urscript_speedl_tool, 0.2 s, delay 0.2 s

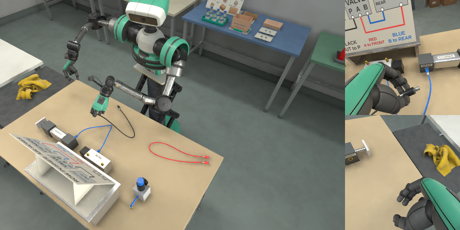R -615 980 1177, 34 90 -26, -94 34 -3, 25, tips 15 27 124, 24 67 125, 6 67 125, -10 40 66, -22 40 59. L -413 990 893, -33 93 16, 24 -8 97, 8, tips 14 -35 125, 25 -58 125, 7 -58 125, -10 -43 56, -22 -42 50. Base. Camera 1184, 3 74 67, 100 -4 0

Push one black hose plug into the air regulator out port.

speedl(in_tool([0.000, 0.000, 0.000, 0.00, 0.00, 0.00]), a=5) # right
rq_move(189) # right
set_thumb([0.000, 0.000, 0.000]) # right
set_index([0.000, 0.000, 0.000]) # right
set_middle([0.000, 0.000, 0.000]) # right
set_ring([0.000, 0.000, 0.000]) # right
set_little([0.000, 0.000, 0.000]) # right
speedl(in_tool([0.000, 0.000, 0.000, 0.00, 0.00, 0.00]), a=5) # left
rq_move(255) # left
set_thumb([0.000, 0.000, 0.000]) # left
set_index([0.000, 0.000, 0.000]) # left
set_middle([0.000, 0.000, 0.000]) # left
set_ring([0.000, 0.000, 0.000]) # left
set_little([0.000, 0.000, 0.000]) # left
set_base([0.045, 0.015, -0.04])
